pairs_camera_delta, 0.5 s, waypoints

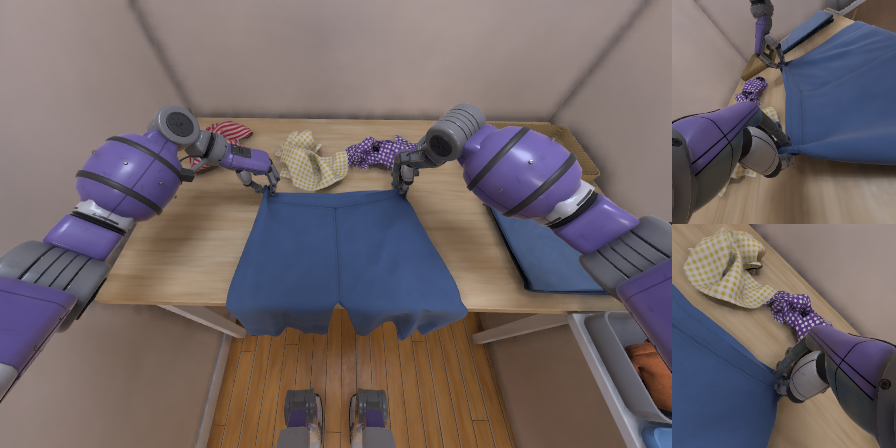R 164 -89 604, 3 68 73, -21 -71 67, 0, tips 16 41 123, 25 53 125, 5 51 124, -10 43 56. L -176 -83 598, 6 52 85, -96 26 -9, 0, tips 17 -44 122, 24 -58 126, 6 -54 124, -10 -43 56. Base. Head 0 57. Camera 1313, 0 -54 -84

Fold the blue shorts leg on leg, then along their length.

R: position x=+2 y=-1 z=+29 rotation rx=-3.5 ry=+1.2 rz=-0.3 thumb thumb_x=+2 thumb_y=+18 thumb_z=-8 index index_x=-4 index_y=-11 index_z=-5 middle middle_x=+0 middle_y=-7 middle_z=-4 ring ring_x=+0 ring_y=+0 ring_z=+0 | L: position x=-3 y=+3 z=+23 rotation rx=-0.6 ry=+0.0 rz=+5.3 thumb thumb_x=+0 thumb_y=-15 thumb_z=-7 index index_x=-3 index_y=+12 index_z=-5 middle middle_x=-1 middle_y=+8 middle_z=-4 ring ring_x=+0 ring_y=+1 ring_z=+1 | base forward=+0 left=+0 turn_left=+0.0 | head pan=+0.0 tilt=-0.1
